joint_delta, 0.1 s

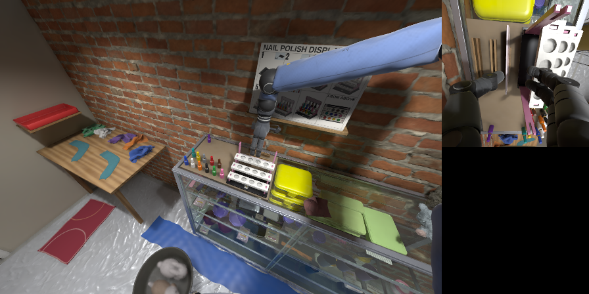R joints 119 34 -126 108 -65 19 5, 737 -201 1241, -4 1 -100, -91 41 4, 44, tips 0 -34 176, 15 33 178, -15 33 178. Torso joints 943. Base. Head 0 40. Camera 143 -6 1768, 76 0 -65, 0 -100 0

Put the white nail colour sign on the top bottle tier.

R471502509469493483473501t500499500i500500500m500500500 B500500500 E501500
